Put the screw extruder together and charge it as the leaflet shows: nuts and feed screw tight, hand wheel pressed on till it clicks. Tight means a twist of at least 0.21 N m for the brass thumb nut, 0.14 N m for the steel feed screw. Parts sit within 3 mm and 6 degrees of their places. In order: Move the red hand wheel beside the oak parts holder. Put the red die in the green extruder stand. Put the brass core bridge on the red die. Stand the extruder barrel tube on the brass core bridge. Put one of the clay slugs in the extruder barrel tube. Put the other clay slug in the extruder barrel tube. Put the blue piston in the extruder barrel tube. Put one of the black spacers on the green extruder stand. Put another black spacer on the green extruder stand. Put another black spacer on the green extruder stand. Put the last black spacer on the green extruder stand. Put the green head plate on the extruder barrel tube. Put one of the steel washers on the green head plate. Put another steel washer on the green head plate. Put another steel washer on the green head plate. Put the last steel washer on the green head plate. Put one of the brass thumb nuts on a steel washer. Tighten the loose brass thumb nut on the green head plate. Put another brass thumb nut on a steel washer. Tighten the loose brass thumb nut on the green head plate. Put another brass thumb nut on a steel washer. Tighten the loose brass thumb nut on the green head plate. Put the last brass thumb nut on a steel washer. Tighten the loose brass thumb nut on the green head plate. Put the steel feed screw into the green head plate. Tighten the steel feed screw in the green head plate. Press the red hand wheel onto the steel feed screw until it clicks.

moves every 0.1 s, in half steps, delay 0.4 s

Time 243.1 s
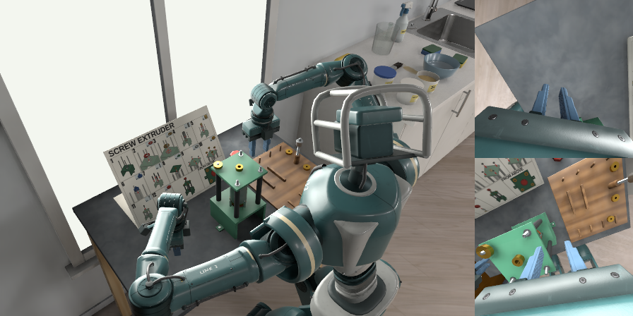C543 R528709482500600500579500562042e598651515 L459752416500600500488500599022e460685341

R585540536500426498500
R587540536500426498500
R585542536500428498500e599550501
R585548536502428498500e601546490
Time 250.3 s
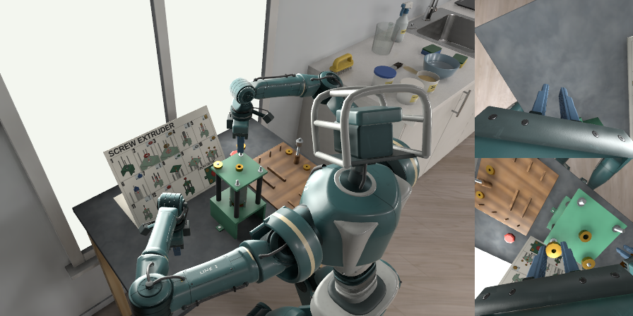C543 R508704482501600499492500400027e575663510 L459752416500600500488500599022e460685341

R502510500
R502510500
R500508500
R500508500
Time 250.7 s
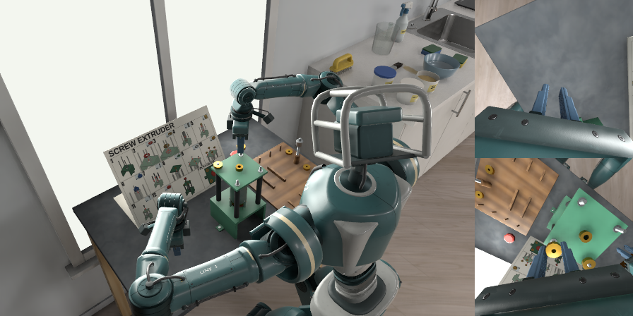C543 R508705482500600499492499400027e576663511 L459752416500600500488500599022e460685341

hold
hold
hold
R500504500
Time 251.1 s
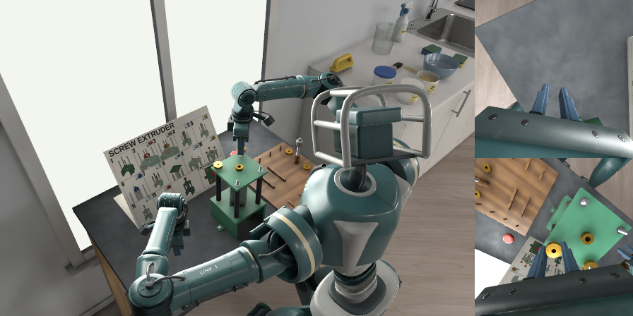C543 R508707482500600499492499400027e576664511 L459752416500600500488500599022e460685341

R500510500
R500512500
R500510500500506500500
R500506500500544500500
R502502500500582500500e505484497
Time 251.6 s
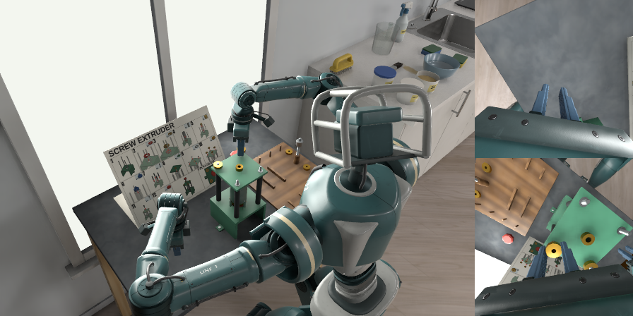C543 R508708482500600499492499400027e576665511 L459752416500600500488500599022e460685341

R502502500500600500500
R502502502500604500500e505480495
R502502502500604500500
R502502500500604500500e505480495
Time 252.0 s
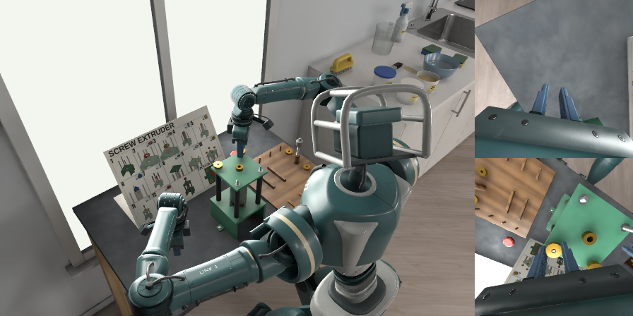C543 R508709482500600499470499405027e576664511 L459752416500600500488500599022e460685341

R502502500500606500500
R502502500500604500500e505480493
R502502500498604500500
R502502500500604500500e507478491
